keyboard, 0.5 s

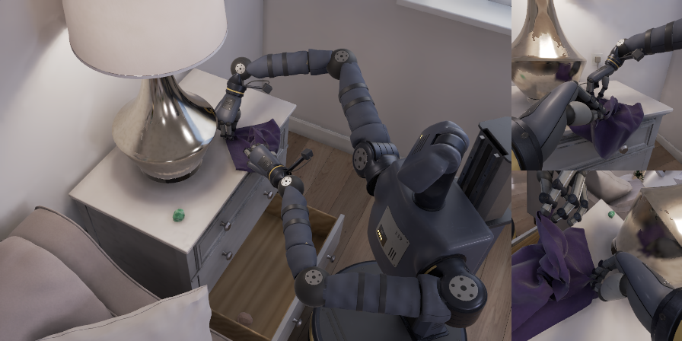R -74 1254 1259, -1 100 -2, -47 -3 -88, 0, tips 17 45 121, 24 55 124, 8 52 123, -10 43 56, -22 41 51. L 35 1210 1150, 2 61 80, 80 47 -37, 0, tips 13 -42 126, 25 -47 125, 6 -52 128, -12 -74 122, -22 -42 51. Camera 2007, 1 75 66, 100 -1 0

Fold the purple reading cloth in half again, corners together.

R> d2 r14 w5 index 0 -1 -1 middle -1 -1 0
